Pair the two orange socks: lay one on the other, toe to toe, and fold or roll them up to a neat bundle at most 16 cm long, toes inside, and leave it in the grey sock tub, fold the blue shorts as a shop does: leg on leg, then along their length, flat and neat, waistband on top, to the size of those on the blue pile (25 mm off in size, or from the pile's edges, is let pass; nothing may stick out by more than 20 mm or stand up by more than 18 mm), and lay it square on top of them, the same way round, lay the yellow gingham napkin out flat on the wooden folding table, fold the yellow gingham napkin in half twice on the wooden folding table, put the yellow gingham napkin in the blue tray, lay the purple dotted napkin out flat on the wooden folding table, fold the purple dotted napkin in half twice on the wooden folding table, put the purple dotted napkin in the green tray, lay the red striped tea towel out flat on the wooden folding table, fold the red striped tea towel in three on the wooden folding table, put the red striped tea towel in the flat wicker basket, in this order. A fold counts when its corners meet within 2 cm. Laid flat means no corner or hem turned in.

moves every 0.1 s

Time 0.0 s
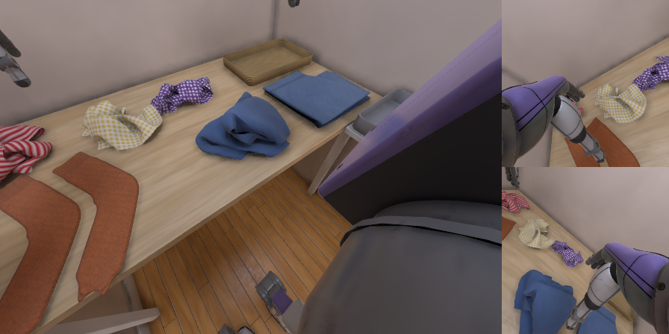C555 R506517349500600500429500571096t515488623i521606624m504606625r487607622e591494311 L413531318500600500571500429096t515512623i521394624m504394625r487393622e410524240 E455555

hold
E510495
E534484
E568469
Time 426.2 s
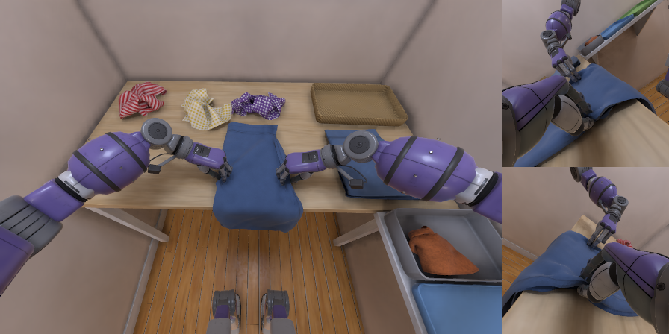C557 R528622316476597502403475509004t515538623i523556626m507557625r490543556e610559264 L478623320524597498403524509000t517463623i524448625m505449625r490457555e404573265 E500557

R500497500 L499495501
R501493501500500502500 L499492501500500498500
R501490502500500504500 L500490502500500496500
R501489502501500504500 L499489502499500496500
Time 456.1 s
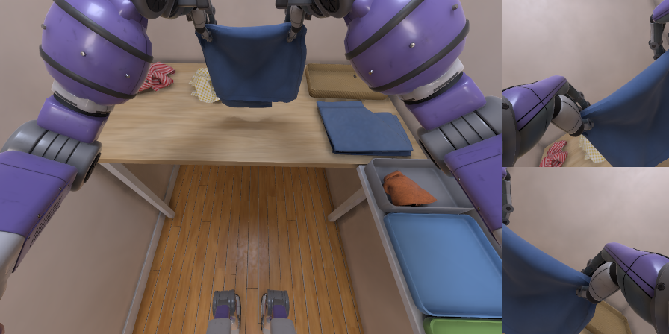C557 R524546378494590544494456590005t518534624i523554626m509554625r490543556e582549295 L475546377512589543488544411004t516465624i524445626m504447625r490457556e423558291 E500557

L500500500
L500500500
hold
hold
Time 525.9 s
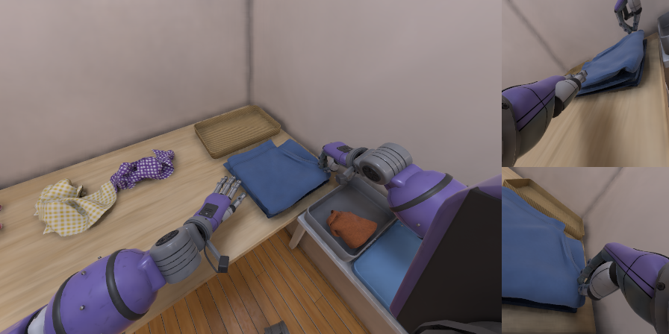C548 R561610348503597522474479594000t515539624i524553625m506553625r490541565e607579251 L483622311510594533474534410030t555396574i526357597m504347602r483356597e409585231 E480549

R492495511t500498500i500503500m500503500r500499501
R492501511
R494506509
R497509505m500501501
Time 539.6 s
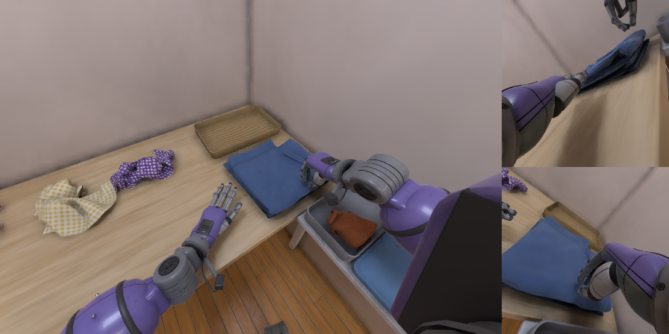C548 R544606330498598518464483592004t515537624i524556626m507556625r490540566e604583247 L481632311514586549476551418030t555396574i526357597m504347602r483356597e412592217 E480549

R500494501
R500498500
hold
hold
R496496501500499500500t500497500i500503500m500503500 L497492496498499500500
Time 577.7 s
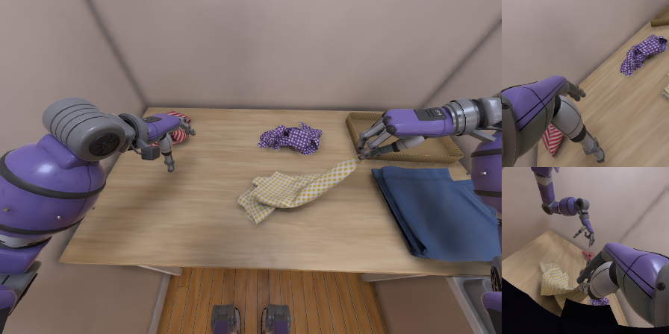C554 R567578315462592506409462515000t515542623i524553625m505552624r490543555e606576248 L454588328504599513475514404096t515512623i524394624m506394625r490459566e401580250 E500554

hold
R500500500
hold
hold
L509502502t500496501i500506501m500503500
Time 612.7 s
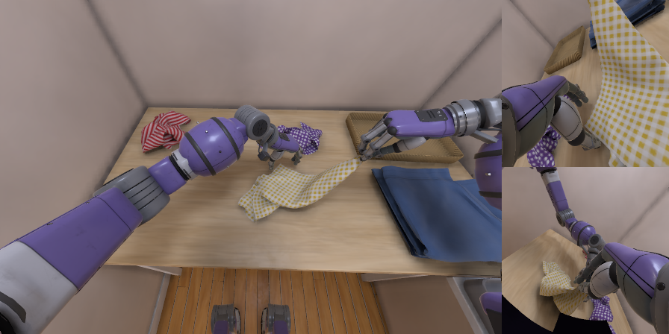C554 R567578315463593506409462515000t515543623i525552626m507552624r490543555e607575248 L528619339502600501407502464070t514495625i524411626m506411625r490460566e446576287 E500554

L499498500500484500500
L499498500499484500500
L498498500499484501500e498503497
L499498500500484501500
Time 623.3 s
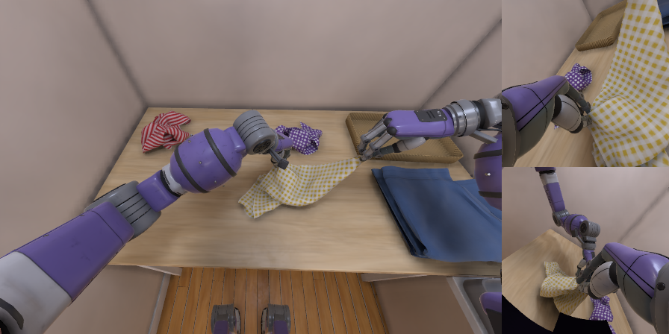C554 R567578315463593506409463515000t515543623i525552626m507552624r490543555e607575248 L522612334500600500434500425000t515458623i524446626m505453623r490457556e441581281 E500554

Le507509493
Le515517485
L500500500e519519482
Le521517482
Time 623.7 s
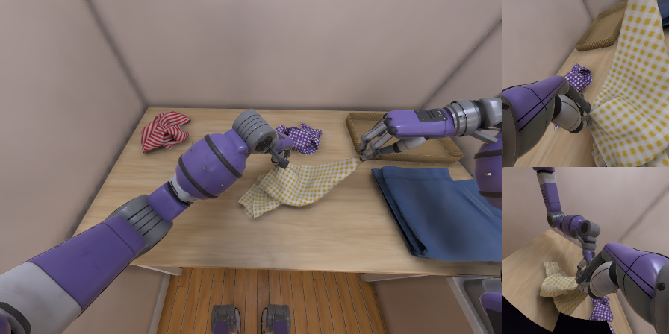C554 R567578315463593506409463515000t515543623i525552626m507552624r490543555e607575248 L522612334500600500433500425000t515457623i524446626m505453623r490457556e447586276 E500554

Le518514484
hold
hold
L499500500
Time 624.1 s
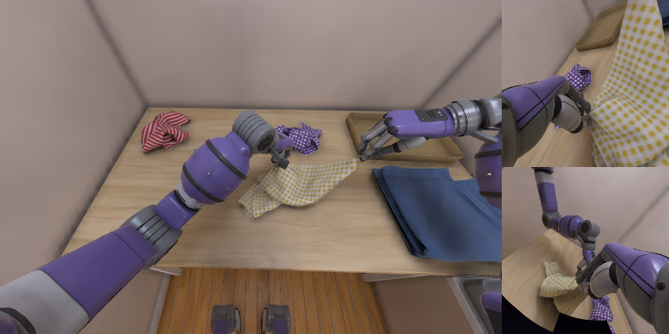C554 R567578315463593506409463515000t515543623i525552626m507552624r490543555e607575248 L522612334500600500433500425000t515457623i524446626m505453623r490457556e451590272 E500554

hold
hold
R498501502500504500500 L497498500500498500500
R495503504500508499500 L493496500501496499500e492499500
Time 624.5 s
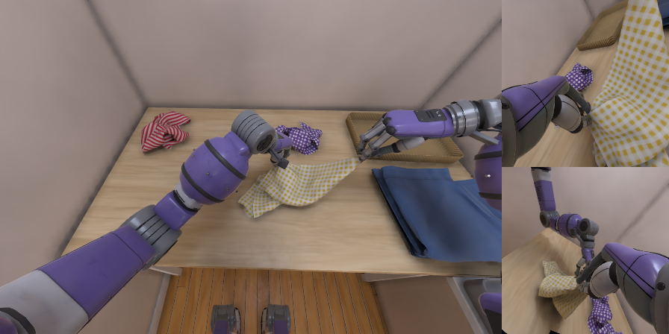C554 R567578316463593507409463519000t515543623i525552626m507552624r490543555e607576247 L521611334500600500435500424000t515457623i524446626m505453623r490457556e451590272 E500554

R491504505499511498500 L489493499502494499500e484497502
R488505507499514497500 L486490499502492499500e481495504
R488506508499516497500 L485489499501491499500e481495504
R488507508499516497500 L485489499501491499500e485498501
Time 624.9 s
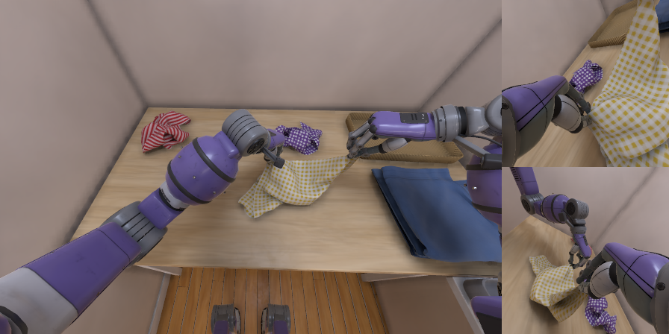C554 R562581319469594512414467538000t515543623i525552626m507552624r490543555e606578244 L515607333501600503444503417000t515457623i524446626m505453623r490457556e444588274 E500554

R489507508499516498500 L484490499502491499500e489501497
R488506508499516498500 L484490499502491499500
R488506508499515497500 L484490499502491499500
R488507509498515497500 L484490499502491499500e498505492
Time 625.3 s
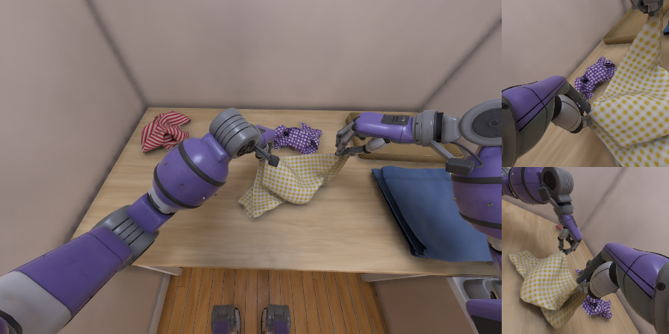C554 R558584323477596516423472558000t515543623i525553626m507552624r490543555e604580241 L508603333503600507456507410000t515457623i524446626m505453623r490457556e440589272 E500554

R487507509498516498500 L482490500502491499500e497506491
R486506509499516498500 L479492500502492499500
R485507508499516498500 L474494501502493500500
R484507509499516498500 L471495502501493500500
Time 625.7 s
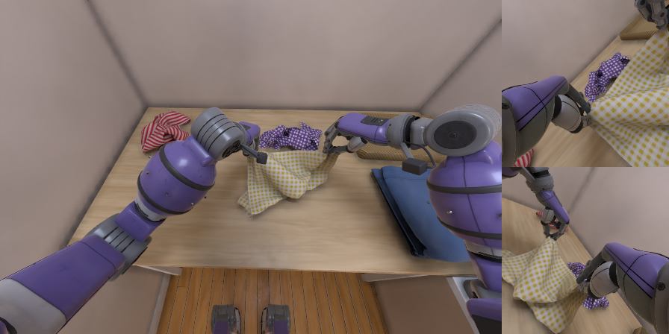C554 R552587327484597519439475575000t515543623i525553626m507552624r490543555e601583242 L499599333503599510467510406000t515457623i524446626m505453623r490457556e436591268 E500554

R484508509499516499500 L470496503501493500500
R484508509498516499500 L469497503502493499500
R483507509498516499500 L469497502502493499500
R483507509499516499500i496488495 L468496502502493500500
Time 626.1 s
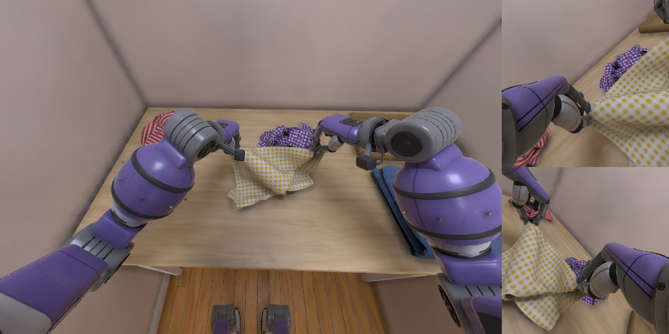C554 R545590331489598519458478588000t516543623i525553626m507551624r490543555e594588246 L485598335503599513477513404000t515457623i524446626m505453623r490457556e429591264 E500554

R483508509499516499500 L467496503502493500500
R483509509498516499500m499493497 L468496503502493500500
R483508509498516499500 L469496503502493500500
R484508508498516499500 L469496503502494500500
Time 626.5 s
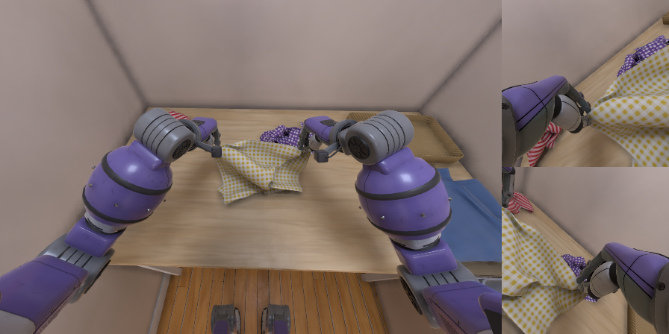C554 R538594334495598518480481596000t516543623i525553626m507551624r490543555e583593251 L471596336502599516487516402000t514457623i524446626m505453623r490457556e421590260 E500554

R487506507499513499500 L474497502501495500500
R490504505499509499500 L483498501501496500500e488496495
L491499501
R499501501
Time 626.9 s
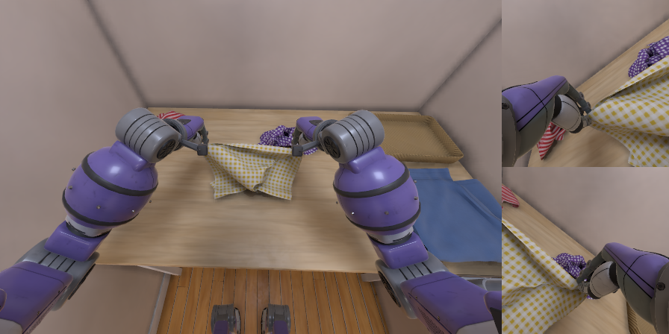C554 R535595336498598517491483598000t516543623i525553626m507551624r490543555e575595255 L465595336501598517492518402000t514457623i524446626m505453623r490457556e416588257 E500554

hold
hold
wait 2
B495501500
B486501500
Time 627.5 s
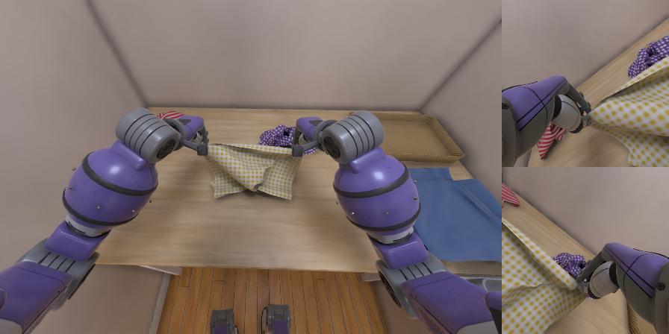C554 R535596336498599517491483598000t516543623i525553626m507551624r490543555e575595254 L465595336501599517492517402000t514457623i524446626m505453623r490457556e416588257 E500554

B476502500
B466502500
B457503500
B449503500
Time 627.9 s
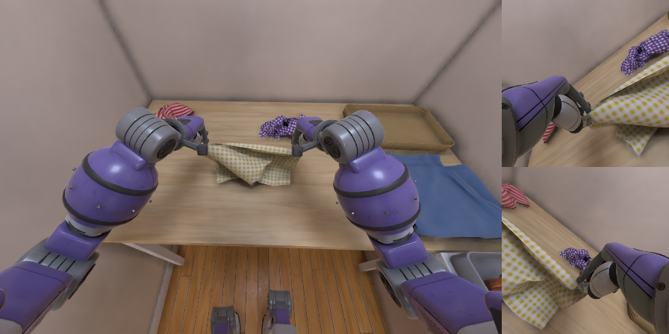C554 R535596336498599517490483598000t516543623i525553626m507551624r490543555e575595257 L465595336501599517492517402000t514457623i524446626m505453623r490457556e416588259 E500554

B443503500
B439503500
B435504500
B432504500
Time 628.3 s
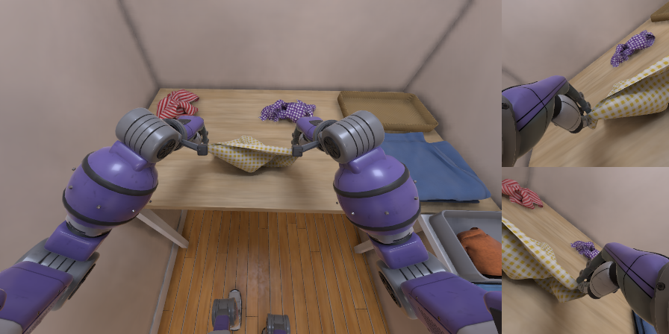C554 R535596336498599517490483598000t516543623i525553626m507551624r490543555e575595258 L465595336501598517492517402000t514457623i524446626m505453623r490457556e416588260 E500554

B431504499
B433504499
B434504500
B438504500
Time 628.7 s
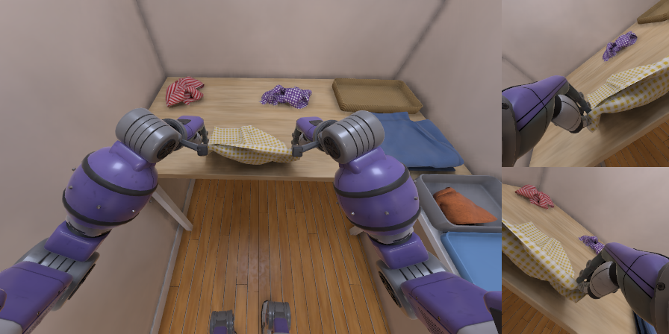C554 R535596336498598517490483598000t516543623i525553626m507551624r490543555e575595258 L465595336501598517492517402000t514457623i524446626m505453623r490457556e416588260 E500554

B442504500
B449503500
B457503500
B466502500
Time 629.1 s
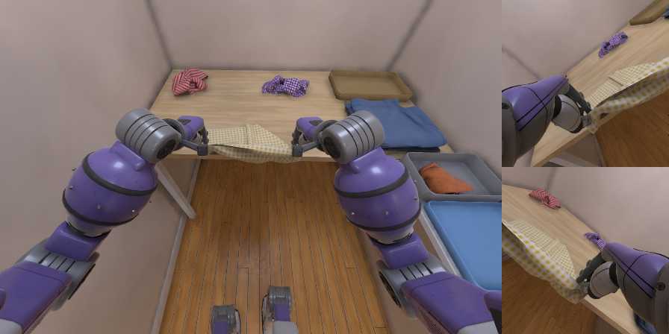C554 R535595336498598518491482598000t516543623i525553626m507551624r490543555e575595257 L465595337501598518492518402000t514457623i524446626m505453623r490457556e416588259 E500554

B474501500
B485501500
B495501500
hold
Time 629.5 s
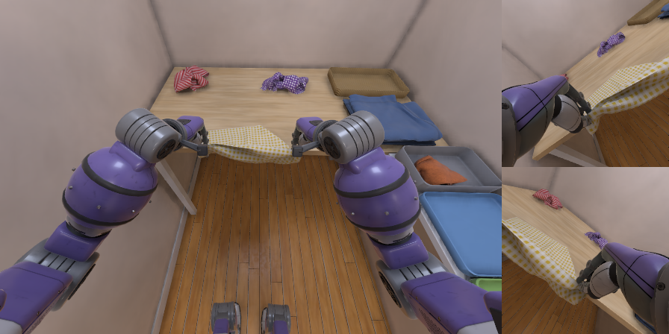C554 R535595336498598517491482598000t516543623i525553626m507551624r490543555e575595255 L465595336501598518492518402000t514457623i524446626m505453623r490457556e416588257 E500554

hold
hold
hold
hold
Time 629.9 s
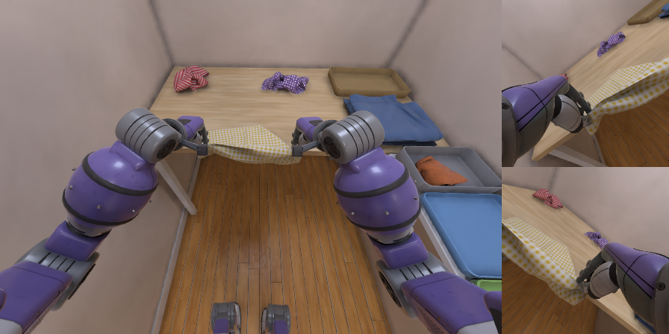C554 R535596336498598517490483598000t516543623i525553626m507551624r490543555e575595255 L465595336501598518492518402000t514457623i524446626m505453623r490457556e416588257 E500554

hold
hold
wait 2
R500504495498501500500 L499504494498499500500
R500509489497501500500 L497509487496499500500
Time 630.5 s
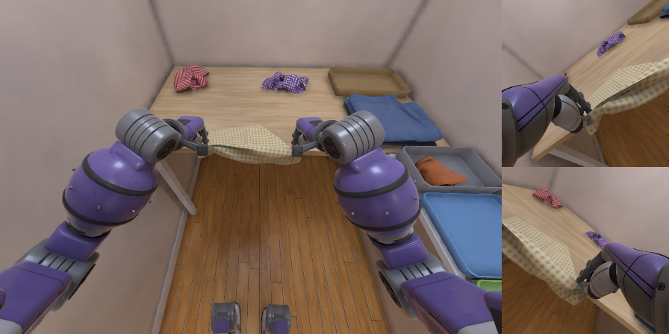C554 R535596335498599516491484598000t516543623i525553626m507551624r490543555e575595254 L465596335501599517492517402000t514457623i524446626m505453623r490457556e416589256 E500554

R500514482495502499500 L495515480495498500500
R501518480494502499500 L495520478494498500500
R501524483494502499500 L495525481493498500500
R501529489494501499500 L496529488494498501500
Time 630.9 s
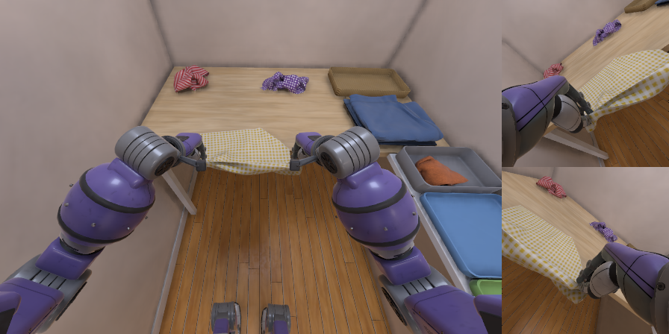C554 R535604328499600509493491599000t516543623i525553626m507551624r490543555e575597248 L463604327501600508495508400000t514457623i524446626m505453623r490457556e414590250 E500554

R501533495495501500500 L497532495496499501500
R502535500497500500500 L498534500497500500500
R502537503497500500500 L498536502497500500500
R501535503497500499500 L498535502497500500500
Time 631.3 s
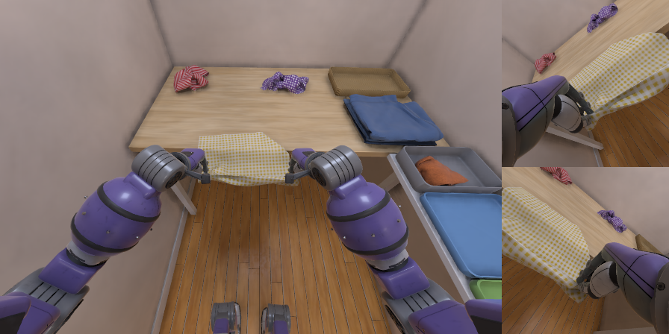C554 R535619327499600502494498600000t516543623i525553626m507551624r490543555e575599242 L462618326500600503496503400000t515457622i524446626m505453623r490457556e415592244 E500554

R501529503 L497529502498500500500
R501521502499500500500 L497520502499500500500
R502512501 L498511501
hold
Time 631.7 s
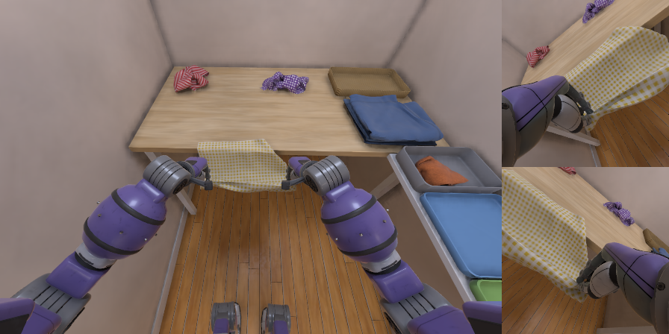C554 R535628327499600500494500600000t516543623i525553626m507551624r490543555e574600240 L462628326500600500495500400000t515457622i524445626m505453623r490457556e416594242 E500554

hold
hold
hold
hold
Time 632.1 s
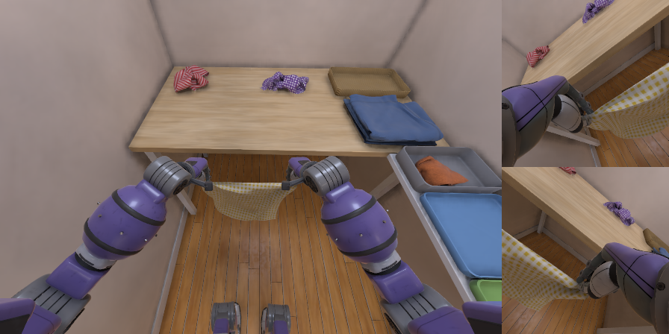C554 R535628327499600500494500600000t516543623i525553626m507551624r490543555e574600240 L462628326500600500495500400000t515457622i524445626m505453623r490457556e416594242 E500554

hold
hold
hold
hold
